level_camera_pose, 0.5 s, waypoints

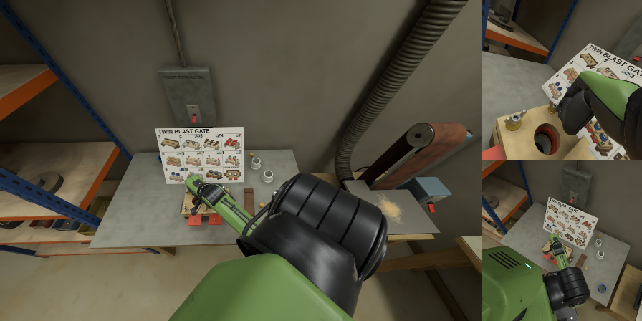R -228 680 361, -31 93 18, -61 -34 72, 0, tips 21 44 80, 17 48 124, 6 43 75, -10 40 66. Base. Head -49 52. Camera 778, 0 78 62, 100 0 0
R443670340469593518439466572000t500500500i500500500m500500500r500500500 B500500500 E500500

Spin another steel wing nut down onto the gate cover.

R443671338471594518437467571000t501501501i500499500
